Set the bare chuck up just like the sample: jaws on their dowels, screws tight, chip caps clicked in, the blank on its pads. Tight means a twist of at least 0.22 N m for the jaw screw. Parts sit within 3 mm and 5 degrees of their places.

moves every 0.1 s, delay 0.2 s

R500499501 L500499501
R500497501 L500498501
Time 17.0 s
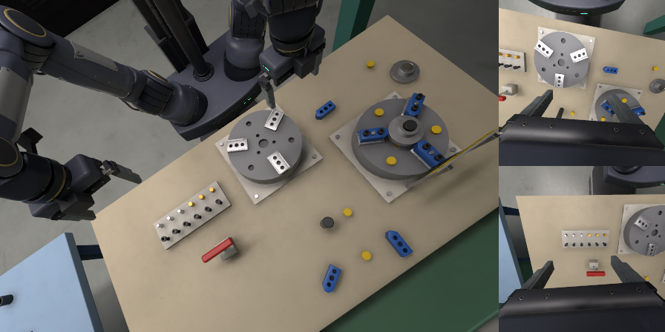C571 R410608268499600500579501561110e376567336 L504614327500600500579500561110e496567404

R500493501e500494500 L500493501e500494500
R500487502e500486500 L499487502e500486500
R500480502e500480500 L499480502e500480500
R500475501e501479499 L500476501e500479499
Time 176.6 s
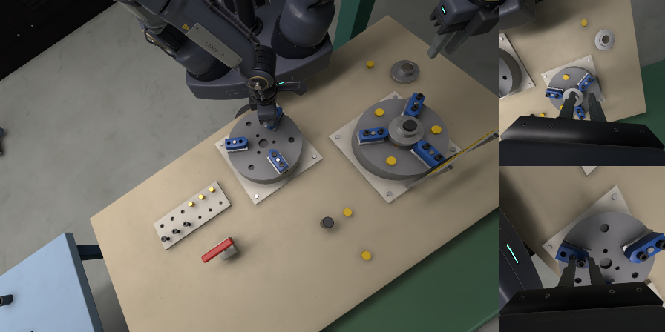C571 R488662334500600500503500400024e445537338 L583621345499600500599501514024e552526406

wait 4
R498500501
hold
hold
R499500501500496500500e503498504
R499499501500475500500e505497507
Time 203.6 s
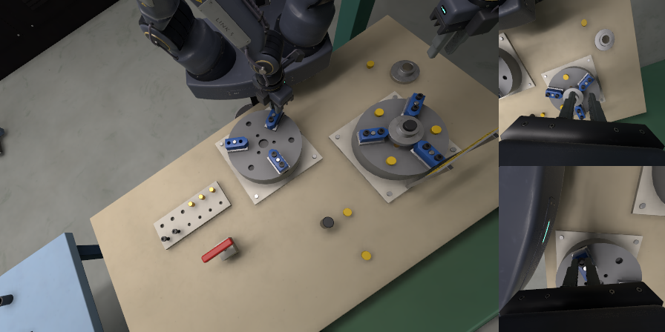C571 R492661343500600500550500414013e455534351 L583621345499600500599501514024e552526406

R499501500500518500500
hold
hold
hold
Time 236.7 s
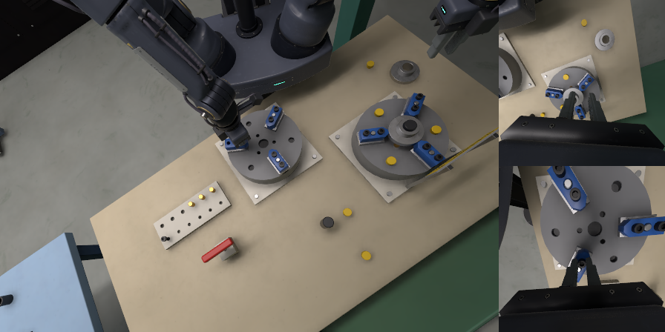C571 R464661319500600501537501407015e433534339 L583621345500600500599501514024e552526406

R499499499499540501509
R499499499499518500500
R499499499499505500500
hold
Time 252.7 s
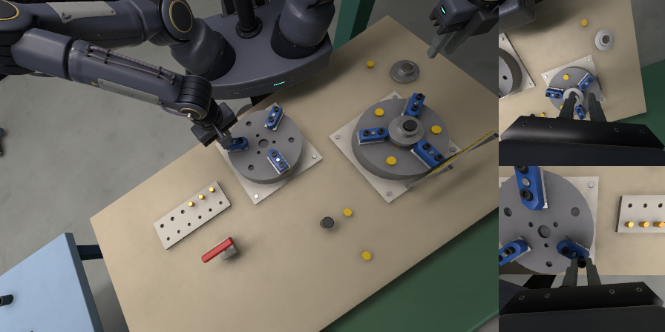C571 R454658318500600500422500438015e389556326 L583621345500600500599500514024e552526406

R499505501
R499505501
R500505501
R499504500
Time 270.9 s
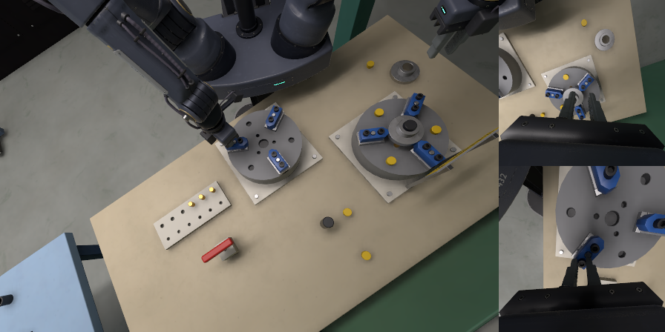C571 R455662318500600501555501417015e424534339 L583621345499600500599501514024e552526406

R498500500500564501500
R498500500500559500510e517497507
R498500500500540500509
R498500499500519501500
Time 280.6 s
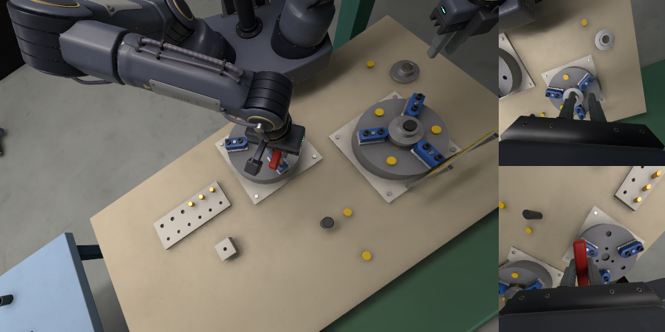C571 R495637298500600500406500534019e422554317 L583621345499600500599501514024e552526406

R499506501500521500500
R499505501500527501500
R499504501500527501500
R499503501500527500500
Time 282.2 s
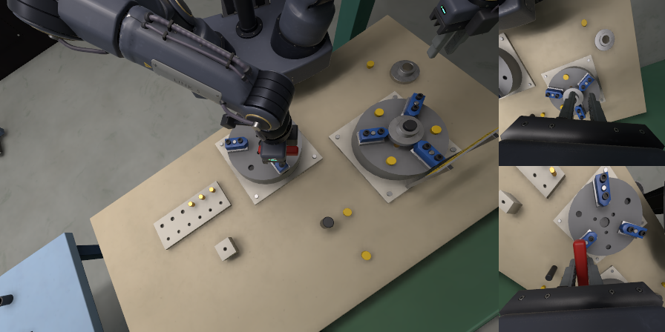C571 R495637298500600500519500598019e429544325 L583621345499600500599501514024e552526406

R499503502500528500500
R499503502500528500500
R500503502500528500500
R500503502501527500500
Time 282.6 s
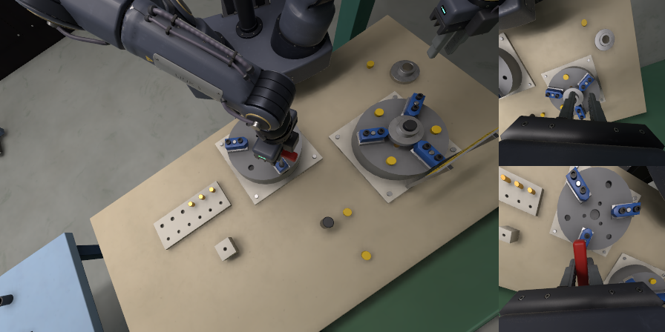C571 R495637298500600500551501586019e431543327 L583621345499600500599501514024e552526406

R500503501501528500500
R500503501501528500500
R500500502500527500500
R500500502500528499500
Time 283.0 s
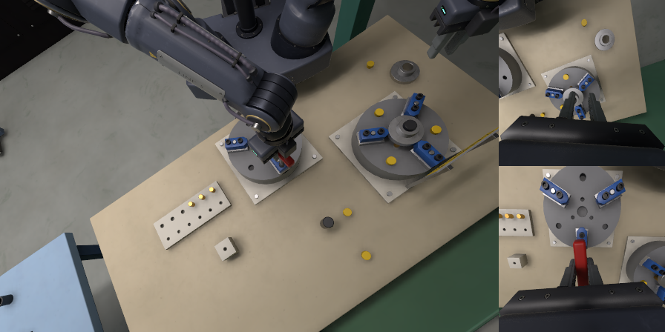C571 R495638298499600500580501560019e434541329 L583621345499600500599501514024e552526406

R500501502500527499500
R499499501500494500500
hold
hold
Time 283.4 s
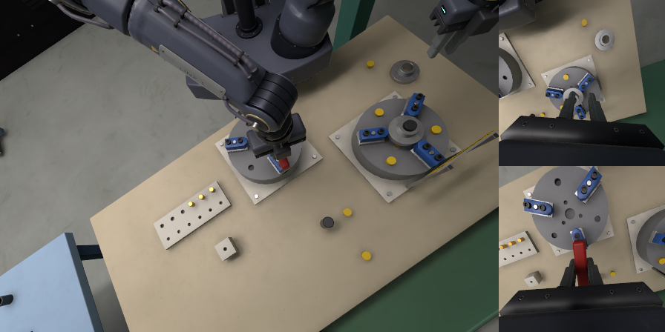C571 R495638298499600500593501537019e436540332 L583621345499600500599501514024e552526406

hold
hold
R499494501
R499489501500496500500
R499487501500481500500
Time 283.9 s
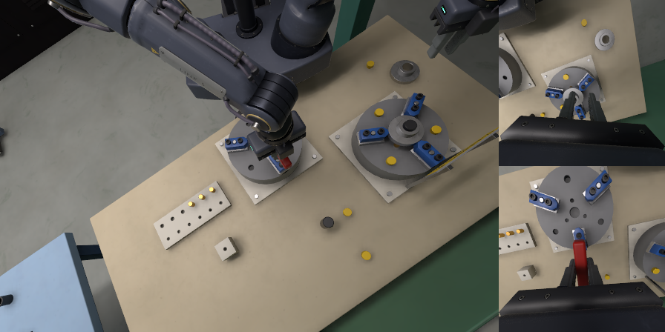C571 R495637298499600500589501545019e436540331 L583621345499600500599501514024e552526406

R498488502500465499500
R496490504500456499500
R495492506500453500500
R495495508500453500500
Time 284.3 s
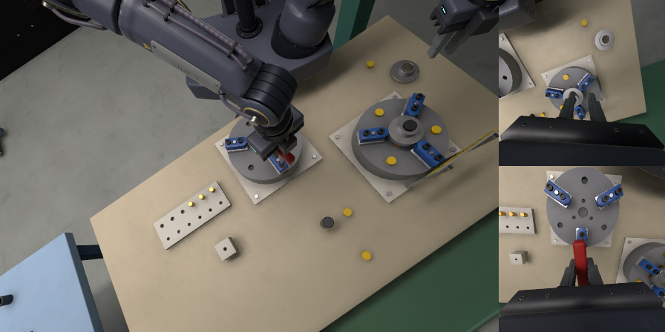C571 R495633299500600500563500578019e431540331 L583621345499600500599501514024e552526406

R494497508500452500500
R493498508500452499500
R493499509500452499500
R494499509500452499500e486506493
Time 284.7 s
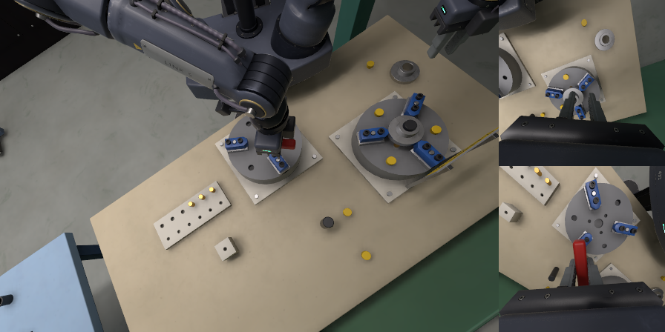C571 R493631302500600500500500600019e426541329 L583621345499600500599501514024e552526406

R494500509500453500500e487507492 L499499501
R494502508500453500500e489508492
R495505507500453499500e490509492
R497508505500456499500e492511490
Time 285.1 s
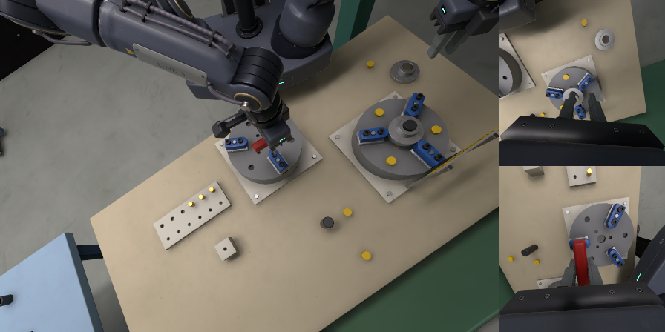C571 R490632305500600500436500576019e421544326 L583621345499600500599501514024e552526406

R498509503499462500500
R498506501499477500500
hold
hold
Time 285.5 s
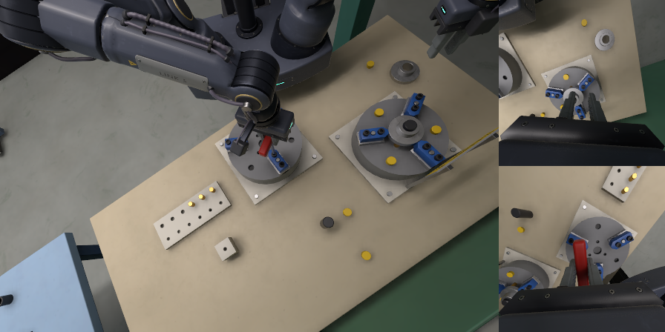C571 R490635306500600500406500534019e419547323 L583621345499600500599501514024e551526407

R500499502500500500500
R500500501
R499502501
R499505501
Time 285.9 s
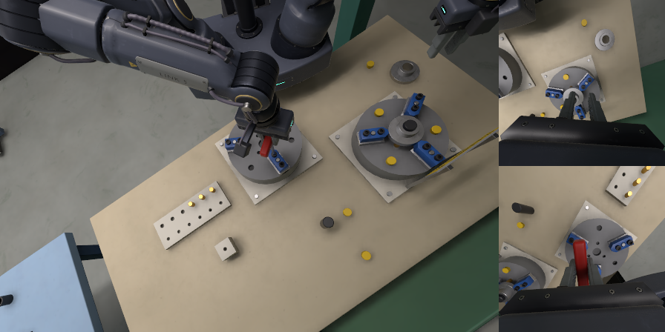C571 R490635306500600500406500533019e419547323 L583621345499600500599501514024e551526407

R499507501
R499508501500502500500
R500507501500511499500
R499506501500521499500
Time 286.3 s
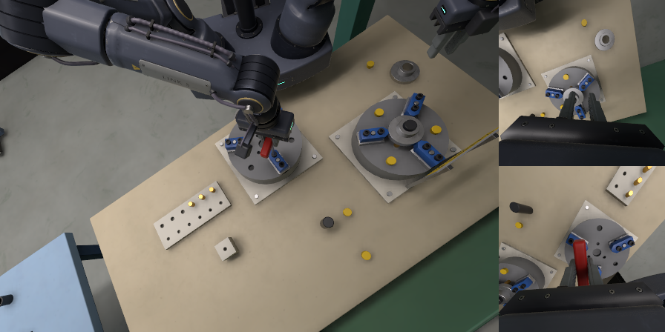C571 R490637306500600500406500534019e419548322 L583621345500600500599501514024e552526406

R499505501501526500500
R499503501501527500500
R499499502500527500500
R499500502500527500500
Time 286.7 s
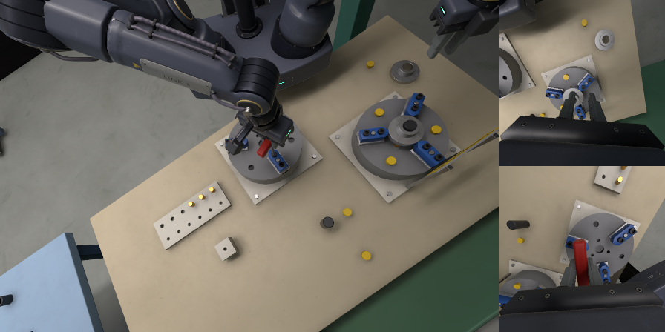C571 R490638306500600500422500563019e421546324 L583621344499600500599501514024e552526406

R499501502500527500500
R500502501501527500500
R500502501501527500500
R500503501501527500500
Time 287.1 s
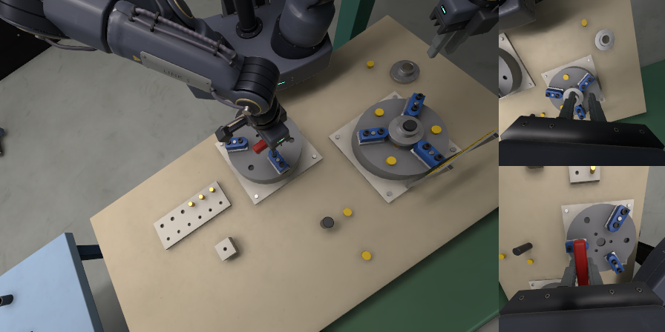C571 R490638306500600499452501588019e423543327 L583621345500600500599501514024e552526407

R499503502500527500500
R499503502500527500500
R499503501501527500500
R499502501501527500500
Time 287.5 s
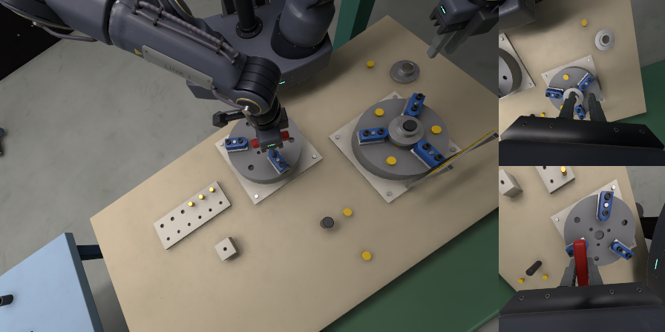C571 R490638306500600499485501599019e425542328 L583621345499600500599501514024e552526406

R499503501501527500500
R499503502500527500500
R500502502500527500500
R500502502500526500500
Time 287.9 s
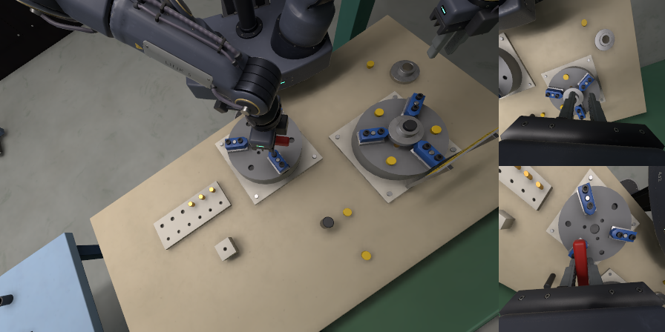C571 R490638306500600500529500596019e427539331 L583621345499600500599501514024e552526406

R499503501501527500500
R499503501501527499500
R499503501501528499500
R500502502500526500500
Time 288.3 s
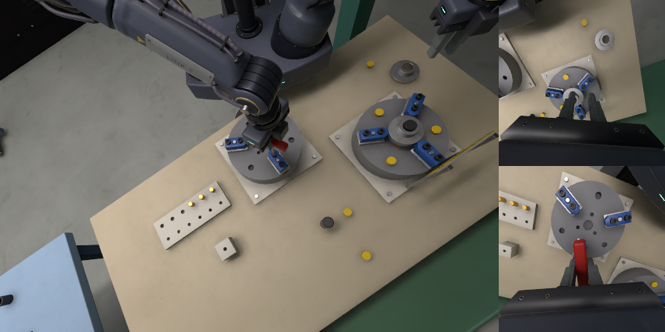C571 R490638306500600500562500578019e430538334 L583621345499600500599501514024e552526406

R499499501500495500500
hold
hold
hold
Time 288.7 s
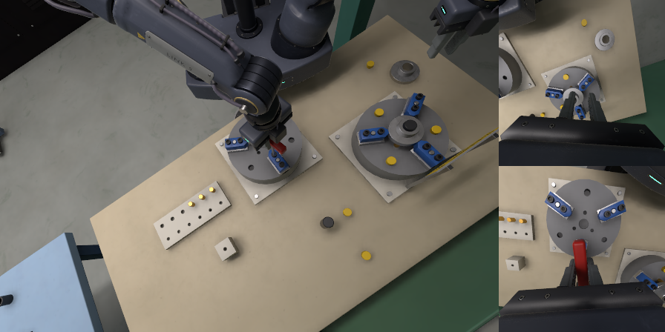C571 R490638306500600499567501574019e430537335 L583621345499600500599501514024e552526406

hold
R499494501
R499489501500497500500
R499483503500484500500
R499480507500470500500
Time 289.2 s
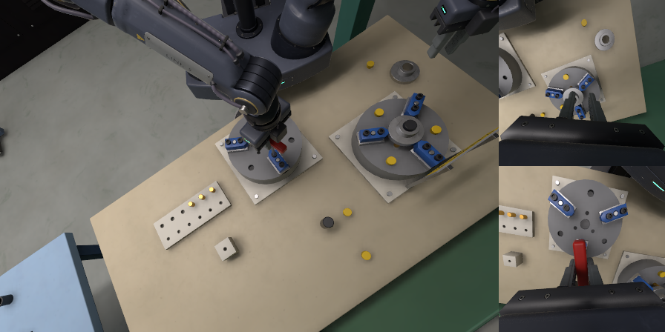C571 R490637306500600500566500575019e429537335 L583621345499600500599501514024e551526407

R498484515500460500500
R497491523500455500500
R497496527500453499500
R497498527500453499500
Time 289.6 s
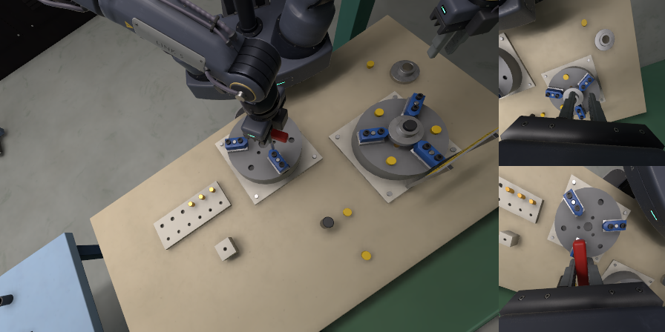C571 R490630310500600500526500596019e424536337 L583621345499600500599501514024e552526407

R497499527500453500500
R497498527500453500500
R497499528500454500500
R497499528500453500500
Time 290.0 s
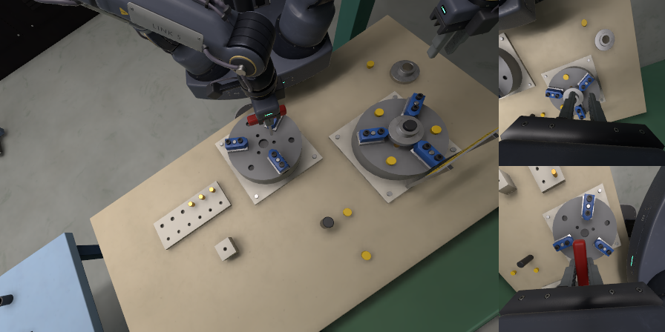C571 R489630321500600500459500591019e420535337 L583621345499600500599501514024e552526406

R497503526500453500500e494505493
R498507522500455499500
R498512515500462499500
R499514508500472500500
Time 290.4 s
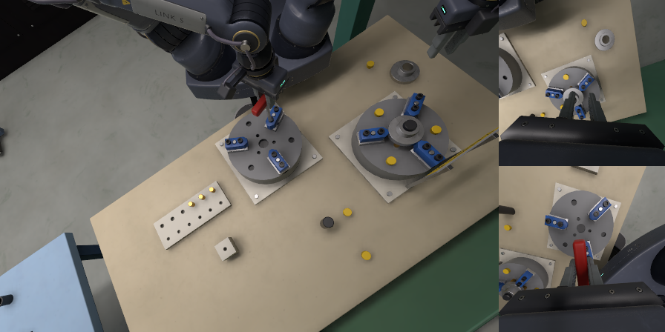C571 R488631332500600500411500545019e418537335 L583621345499600500599501514024e552526406

R499509503500485500500
hold
R499499501500499500500
hold
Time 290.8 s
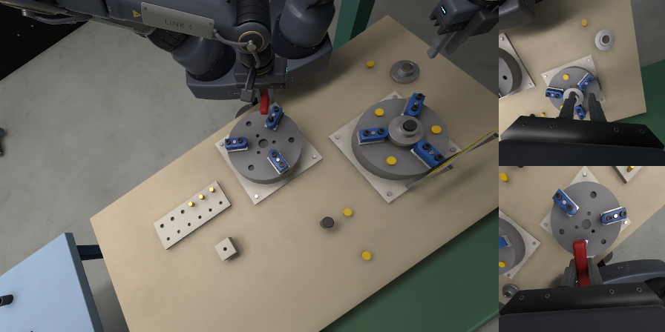C571 R488635335500600500401500512019e419539332 L583621345499600500599501514024e552526406

hold
R499500501
R499503500
R499505500
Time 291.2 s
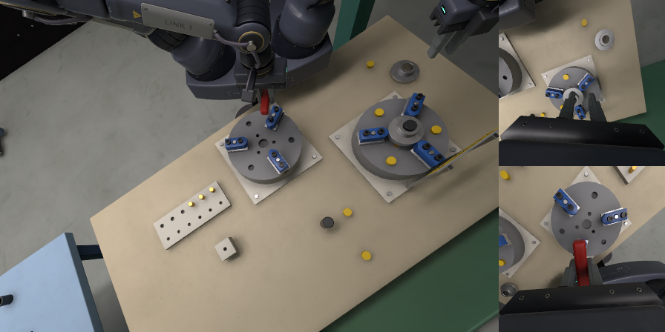C571 R488635335500600500401500512019e419539332 L583621345499600500599501514024e552526406

R499507500
R499507501500502500500
R499506501499511500500
R499506501500521500500
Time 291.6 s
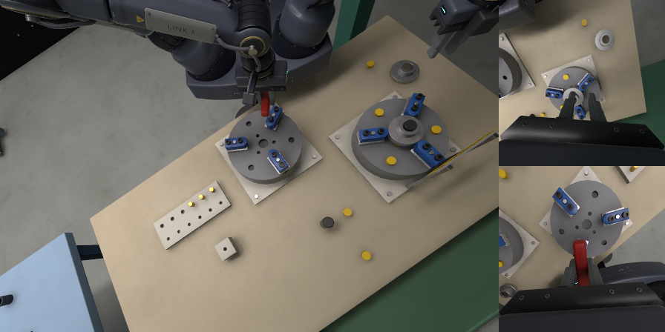C571 R488637335500600500401500512019e420540331 L583621345499600500599501514024e552526406

R498504500500527500500
R498503500500528500500
R498503500500527500500
R498502501500528500500
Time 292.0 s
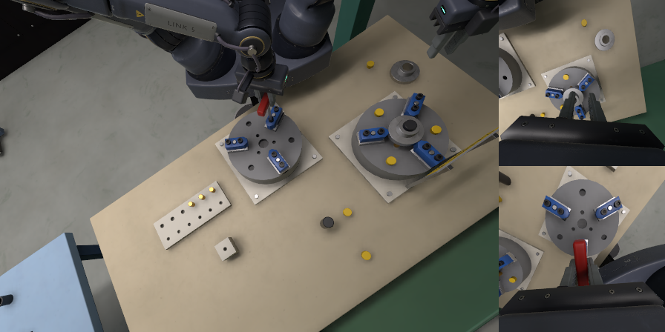C571 R488637335500600500410500544019e421538334 L583621345499600500599501514024e552526406

R499502501500527501500
R499503501500528501500
R498503501500528501500
R498503501500528500500
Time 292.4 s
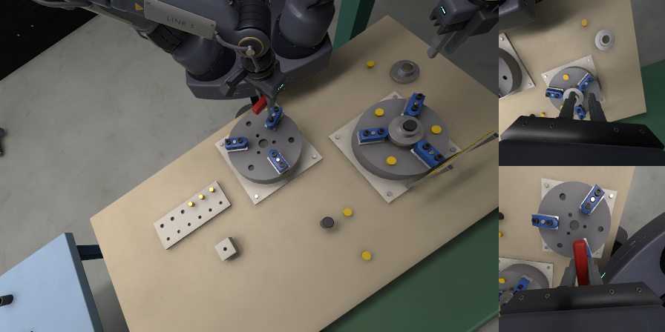C571 R488637335500600500434500575019e423536337 L583621345499600500599501514024e552526406

R498502501500527500500
R498503501500527500500
R499503501500528500500
R499503501500528501500
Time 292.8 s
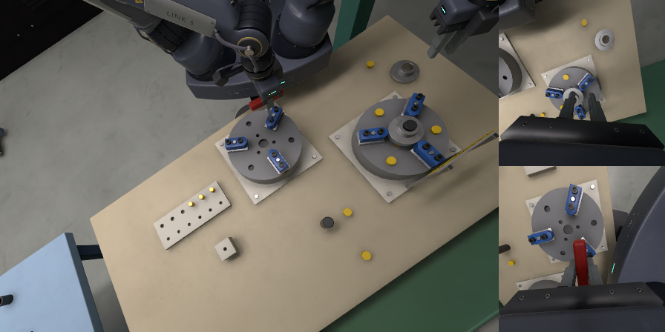C571 R488637334500600500463500593019e424534339 L583621345499600500599501514024e552526406

R499502501500527501500
R498502501500528500500
R498501501500528500500
R499501501500528500500
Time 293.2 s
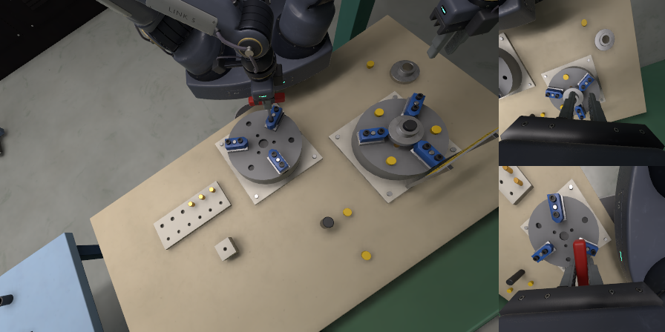C571 R488638334500600500507500600019e426532343 L583621345499600500599501514024e552526406

R499501501500527500500
R499502501501526500500
R499499501500497500500
hold
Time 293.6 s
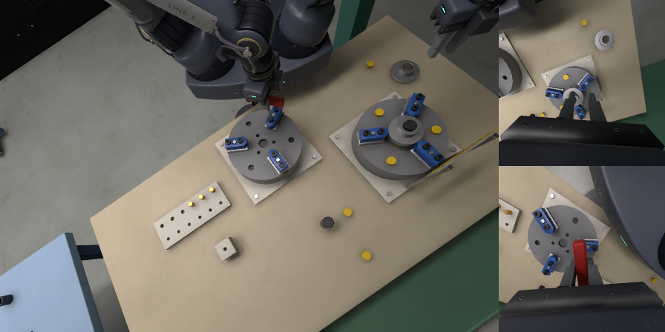C571 R488638334500600500543500591019e428531345 L583621345499600500599501514024e552526406

hold
hold
hold
R499495501
R499490501500497500500 L499499501
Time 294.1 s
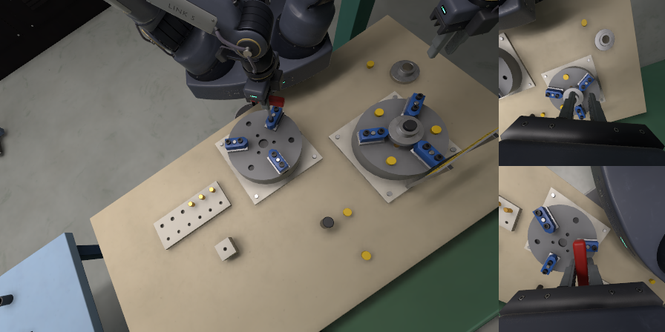C571 R488638334500600500532500595019e427531345 L583621345499600500599501514024e552526406

R499486502500482500500
R500486503500466499500
R502489505500457499500
R502493508500455500500
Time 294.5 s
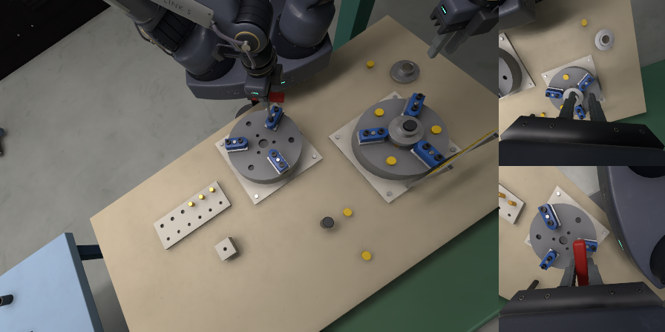C571 R488633335500600500508500600019e424531345 L583621345499600500599501514024e552526406

R503496511499455500500
R504498512500454499500
R504499512500454499500
R504500512500455500500
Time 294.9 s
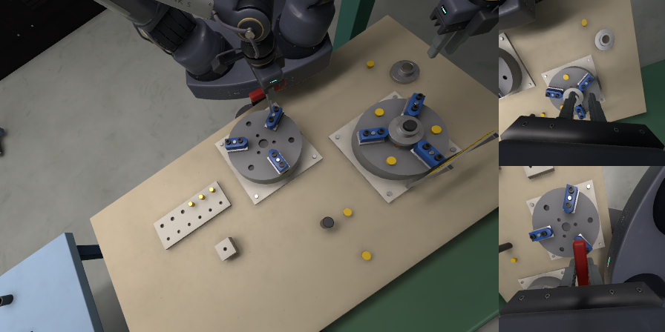C571 R490631339500600500445500584019e423532342 L583621345499600500599501514024e552526406

R503502511500454500500
R503505509500455499500
R501508507500459499500
R500509504500466499500
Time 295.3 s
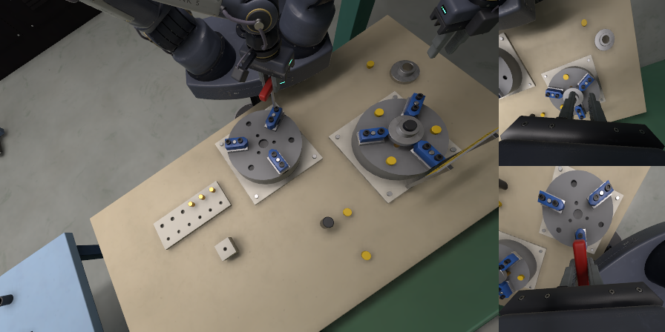C571 R492633343500600500405500532019e423536337 L583621345499600500599501514024e552526406

R499506502500480500500
R499502501
R499500501499499500500
R499499501
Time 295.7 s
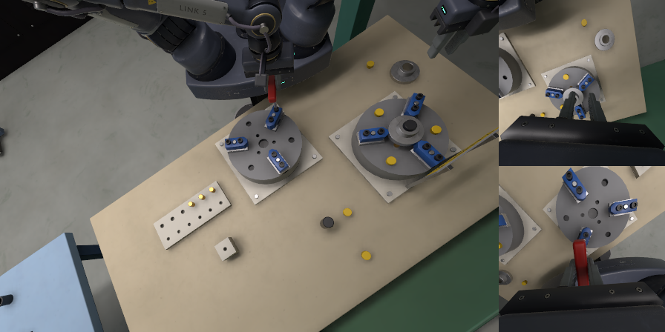C571 R492635343500600500400500501019e424538333 L583621345499600500599501514024e552526406

hold
hold
R499502501
R499504501
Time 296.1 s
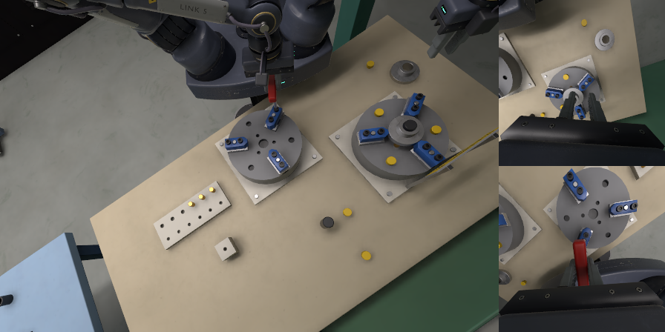C571 R492635343500600500400500501019e424538333 L583621345499600500599501514024e552526406

R499507501
R500507501500502499500
R499506501500511500500
R499505501500521500500
